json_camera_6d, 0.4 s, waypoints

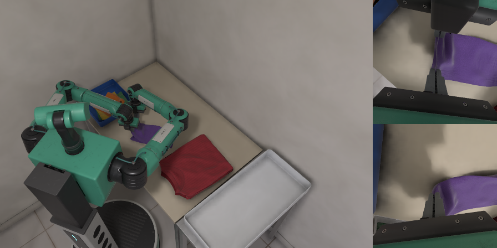R -308 -26 1909, -5 80 59, 98 16 -13, 2. L -323 32 1830, 3 46 89, 98 16 -12, 2. Base. Camera 1543, 0 -61 -79
{"right": {"position": [-0.308, -0.026, 1.909], "rotation": [0.195, -0.573, 0.796, 0.979, 0.158, -0.126], "gripper": 0.002}, "left": {"position": [-0.323, 0.032, 1.830], "rotation": [0.201, -0.872, 0.447, 0.979, 0.162, -0.123], "gripper": 0.002}, "base": [0.000, 0.000, 0.000]}

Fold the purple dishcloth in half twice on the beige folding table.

{"right": {"position": [-0.325, -0.015, 1.930], "rotation": [0.195, -0.575, 0.795, 0.979, 0.159, -0.125], "gripper": 0.001}, "left": {"position": [-0.338, 0.025, 1.842], "rotation": [0.199, -0.892, 0.406, 0.979, 0.164, -0.121], "gripper": 0.002}, "base": [0.000, 0.000, 0.000]}
